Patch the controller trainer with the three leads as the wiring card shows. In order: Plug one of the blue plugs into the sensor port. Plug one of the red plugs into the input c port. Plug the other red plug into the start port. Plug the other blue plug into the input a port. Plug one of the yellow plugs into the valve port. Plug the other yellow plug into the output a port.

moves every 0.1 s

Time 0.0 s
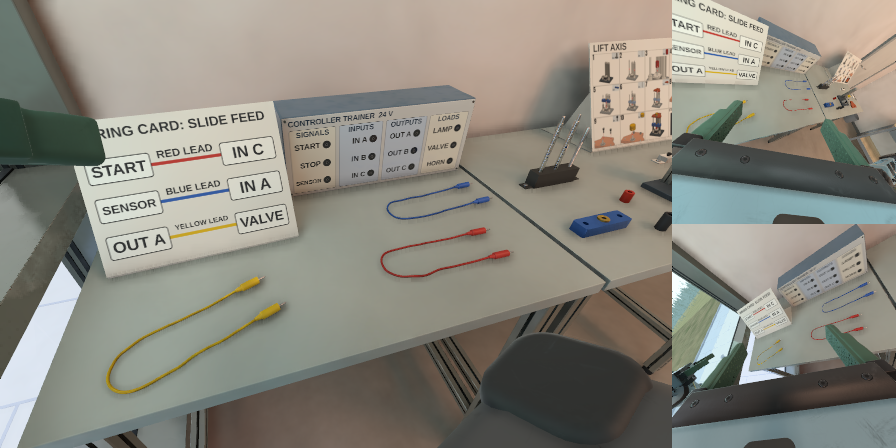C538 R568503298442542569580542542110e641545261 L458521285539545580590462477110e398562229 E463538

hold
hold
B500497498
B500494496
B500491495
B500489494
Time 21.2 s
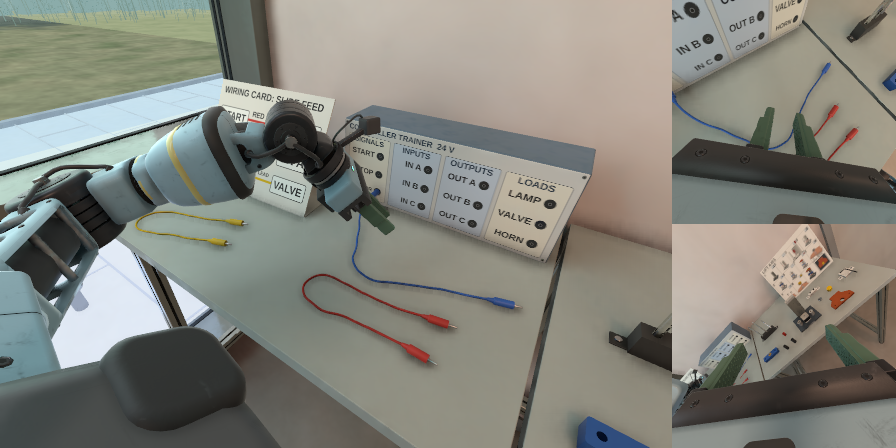C537 R582504166561542567553542426110e555546088 L521580352567574502503500400027e411560333 E545536

L511503455500526501500
L511505457499523501500
L511508461500520501500
L512512467500517500500
L512515473499514500500
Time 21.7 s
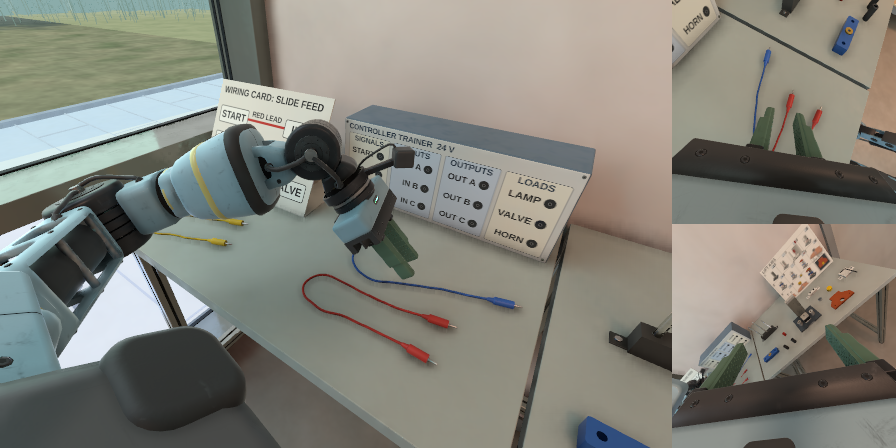C537 R582504166561542567553542426110e555546088 L527584332563575479467500406027e419565335 E545536

L510516483500509500500
L508515492500505500500
L505511497500503500500
L503507498
hold
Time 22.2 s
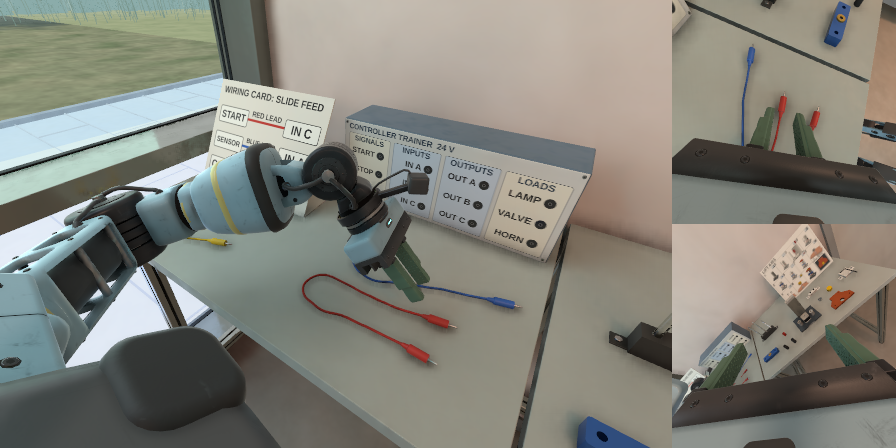C537 R582504166561542567553542426110e555546088 L531591327560575472457500410027e423569335 E545536

hold
hold
L505506498
L510512496
L513516495
L514517495
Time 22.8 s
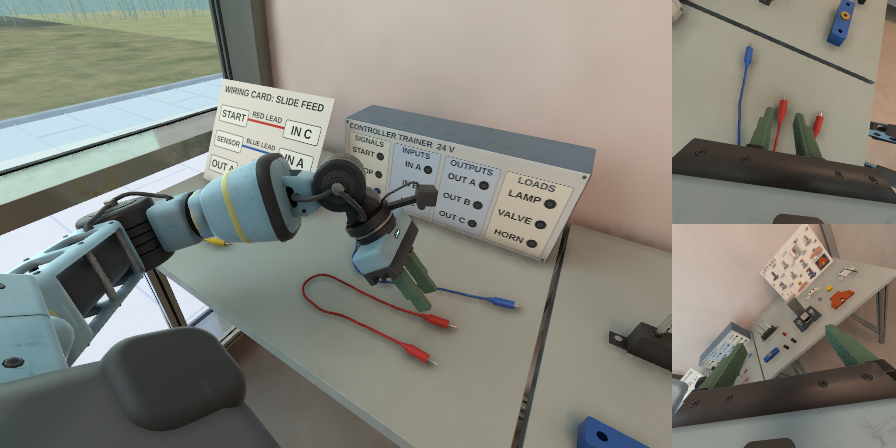C537 R582504166561542567553542426110e555546088 L534595326560575472457500410027e426571335 E545536

L512517495
L509516496
L506514497
L504512499
L502509499
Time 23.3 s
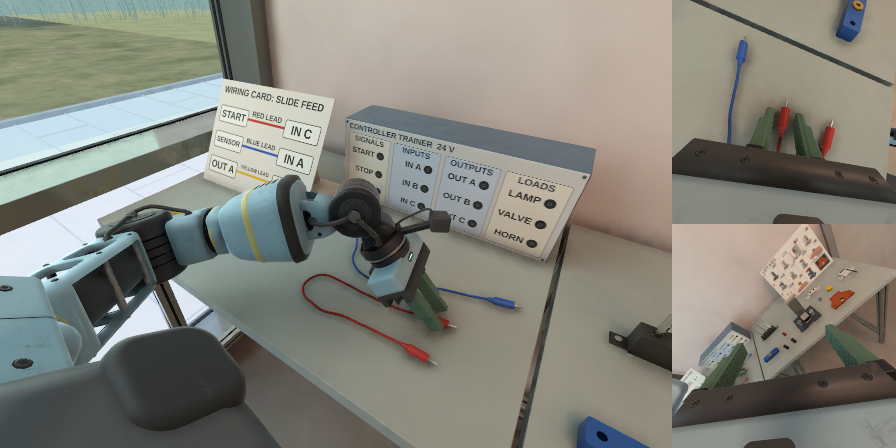C537 R582504166561542567553542426110e555546088 L539604324560575472457500410027e430576334 E545536

L500506499
L500504500
hold
hold
L500504500500500501472
hold
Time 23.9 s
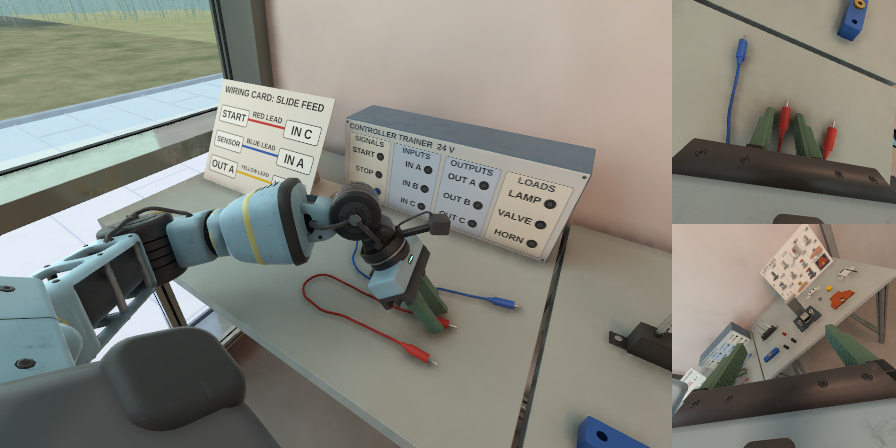C537 R582504166561542567553542426110e556546088 L539604324560575472458500409023e430576334 E545536

hold
L500504499
hold
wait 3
L500494499500499501500
L500482500500497501500
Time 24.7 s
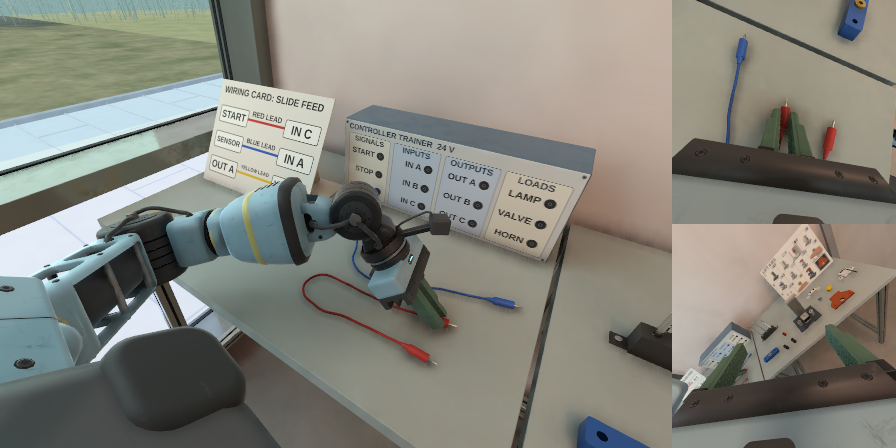C537 R582504166561542567553542426110e555546088 L539604323560575472458500409011e430576334 E545536

L500467505500491500500
L500458510500484500500
L499456517500479500500e498477507
L498458526500476500500e498478506
L496467536500474500500
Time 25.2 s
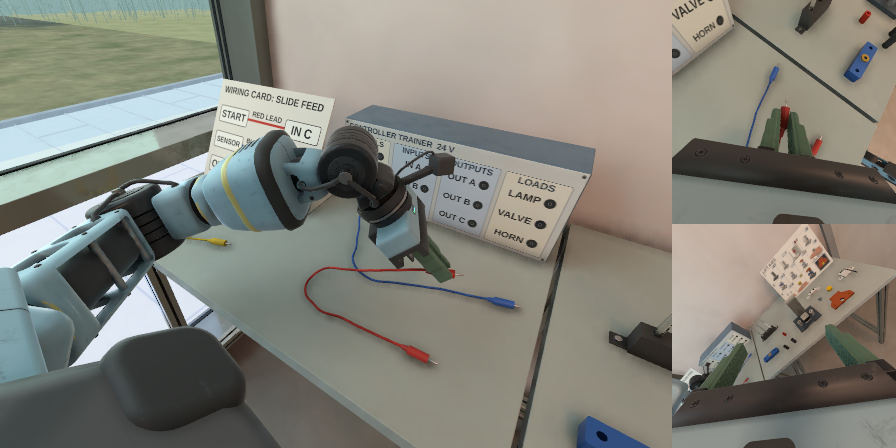C537 R582504166561542567553542426110e555546088 L539582331565575492488500401011e430566337 E545536

L496477543500473499500
L495487547500473499500
L494495548500473500500
L494505547500473500500
L494515546500472500500
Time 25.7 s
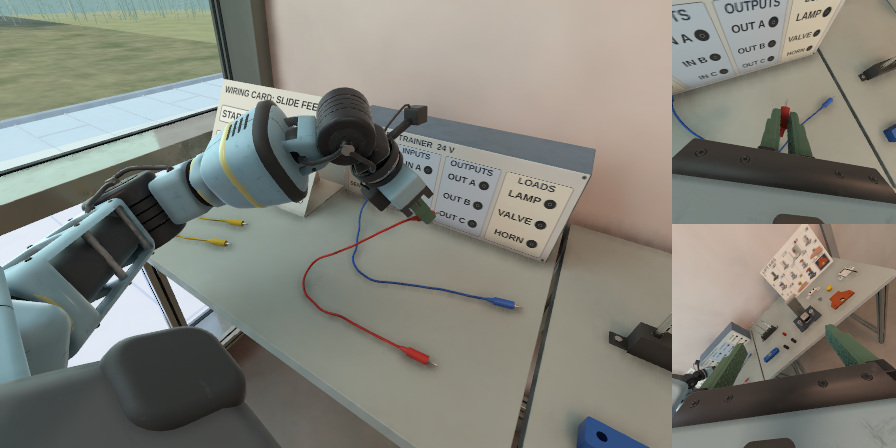C537 R582504166561542567553542426110e555546088 L536577357561575525539499408011e430563338 E545536

L494525540501473500500
L495533534501475500500
L498534529500479500500
L502531525500483501500
L507524522500486501500
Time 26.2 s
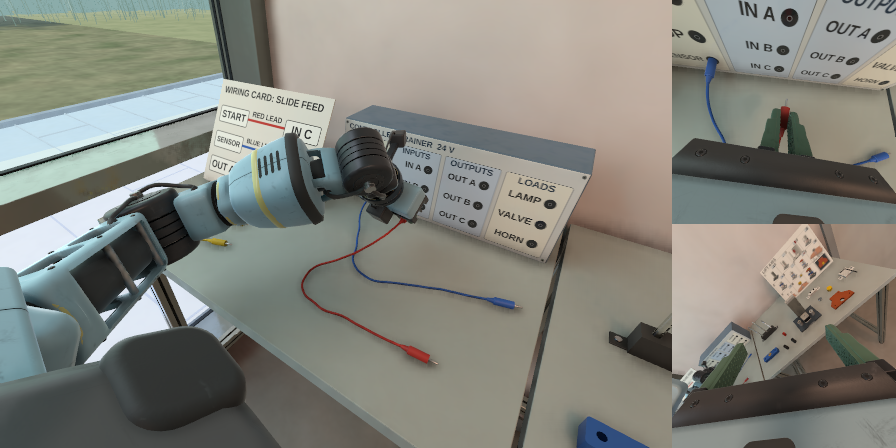C537 R582504166561542567553542426110e555546088 L534592375544575549574500433011e435569337 E545536

L509517520500490500500
L509511516501494500500
L508507512
L506504508
L504501504
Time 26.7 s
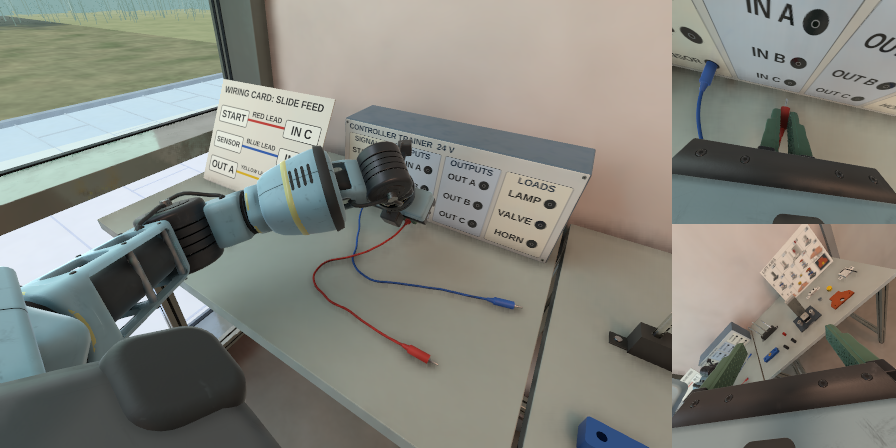C537 R582504166561542567553542426110e555546088 L539598383539575554581500441011e443572336 E545536

hold
hold
L500500500
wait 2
L502499505
L505498508500499500500
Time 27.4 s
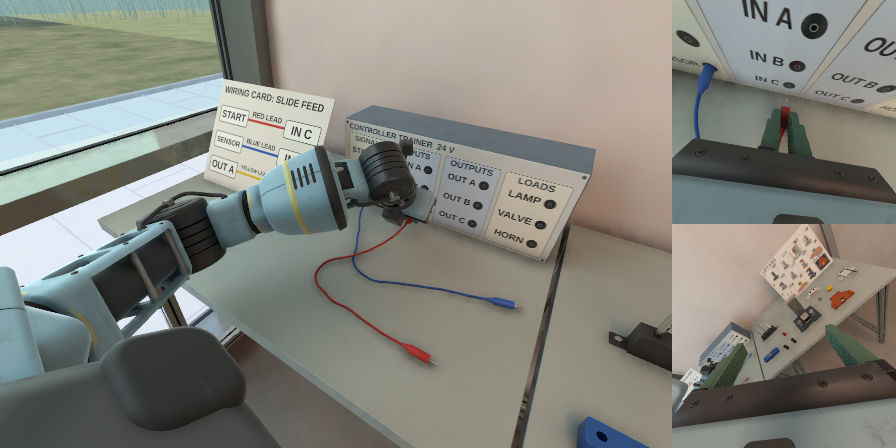C537 R582504166561542567553542426110e555546088 L539598385539575554581501441011e444572336 E545536

L506498508
L505500507
L504500506500500499500
L503500505
L503500504
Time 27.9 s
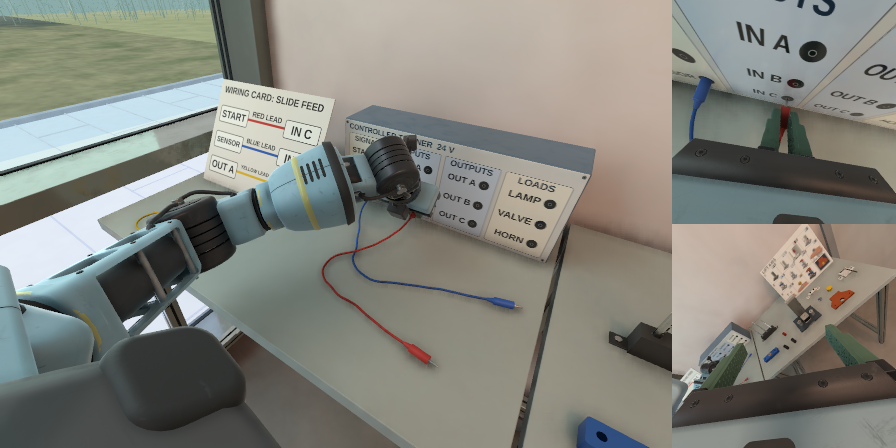C537 R582504166561542567553542426110e555546088 L542597388539575554581500442011e448571336 E545536

L503500503
L502499503
L502499503
hold
hold
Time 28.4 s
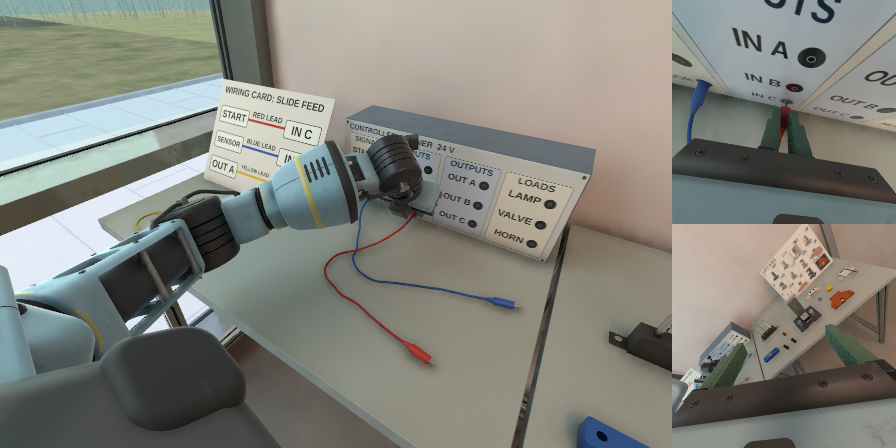C537 R582504166561542567553542426110e556546088 L543598389539575554581500442011e449571337 E545536

L503499504
L505499507
L505499507
L505499508
L506499508
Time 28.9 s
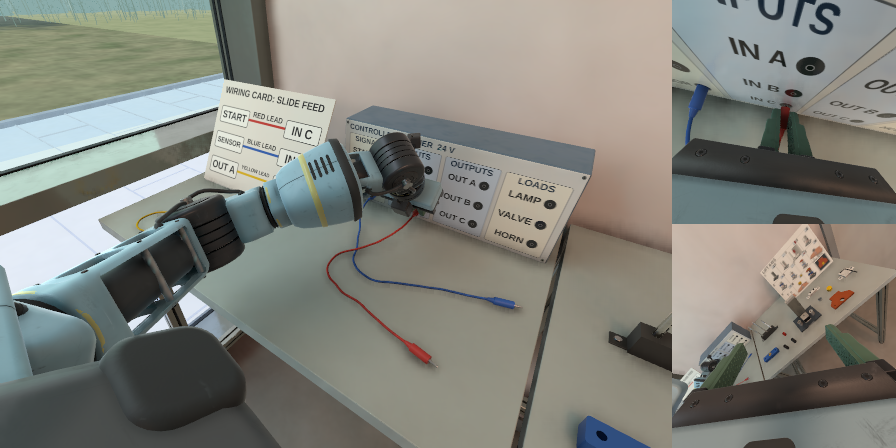C537 R582504166561542567553542426110e556546088 L544598391538575553581500442011e451571337 E545536

L505500507
hold
hold
L502499503
L500499501
